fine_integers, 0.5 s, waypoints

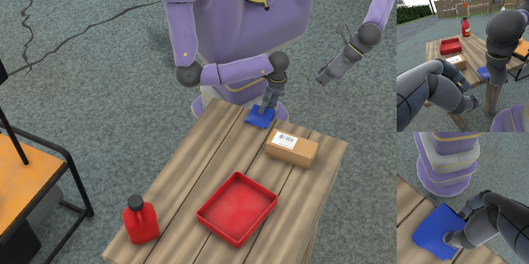R 336 -113 814, 33 -56 -76, -38 66 -65, 23, tips 27 9 106, 26 47 106, 7 47 106. L 410 45 939, -45 -23 -86, -48 88 1, 20, tips 27 -16 106, 26 -52 107, 7 -52 107. Camera 1289 -881 2112, -58 30 -75, 52 85 -6
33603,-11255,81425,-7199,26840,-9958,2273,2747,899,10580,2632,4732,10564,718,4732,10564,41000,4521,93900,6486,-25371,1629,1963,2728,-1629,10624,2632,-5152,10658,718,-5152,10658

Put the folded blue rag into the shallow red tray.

33610,-11219,81448,-7200,26835,-9961,0,2683,4062,10215,2632,4324,10379,718,4324,10379,41005,4533,93901,6490,-25375,1619,2006,2730,-1662,10607,2632,-5210,10641,718,-5210,10641
